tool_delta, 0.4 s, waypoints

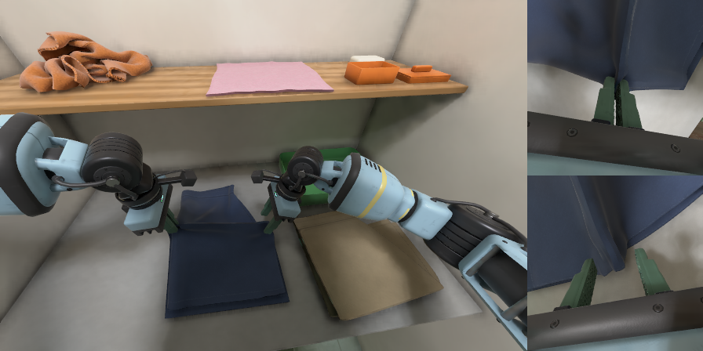R 10 450 309, -40 92 -6, -15 0 99, 49. L -216 385 250, 5 99 10, 15 10 -98, 5. Base. Head -3 42. Camera 1324, 0 67 74, 100 0 0

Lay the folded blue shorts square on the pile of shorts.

R494500547500493500498 L500500499500500500495 B500500500 E499500
